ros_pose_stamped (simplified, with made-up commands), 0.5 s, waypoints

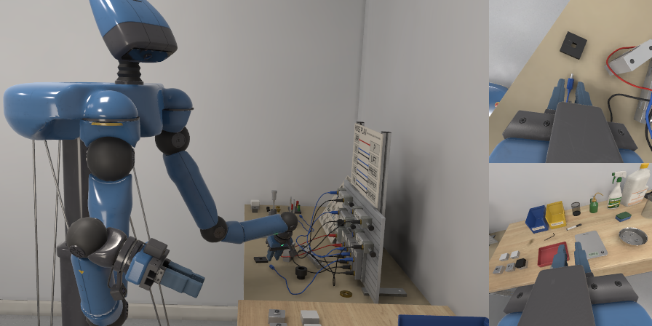R 377 -468 398, 92 13 -37, 14 -99 0, 19. L 373 628 58, -30 45 -84, 83 56 1, 24. Base. Camera 636 -1305 785, -20 97 -17, 98 21 3
right_pose: {position: {x: 0.3773, y: -0.4678, z: 0.3979}, orientation: {x: -0.827, y: -0.057, z: -0.558, w: 0.040}}
right_gripper: {position: 0.0186}
left_pose: {position: {x: 0.3731, y: 0.6277, z: 0.0582}, orientation: {x: -0.448, y: -0.848, z: -0.135, w: 0.251}}
left_gripper: {position: 0.0240}
base: {forward: 0.0000, left: 0.0000, turn_left: 0.000}

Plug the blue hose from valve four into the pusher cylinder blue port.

right_pose: {position: {x: 0.3773, y: -0.4676, z: 0.3980}, orientation: {x: -0.827, y: -0.057, z: -0.558, w: 0.040}}
left_pose: {position: {x: 0.3719, y: 0.6345, z: 0.0202}, orientation: {x: -0.455, y: -0.844, z: -0.133, w: 0.252}}
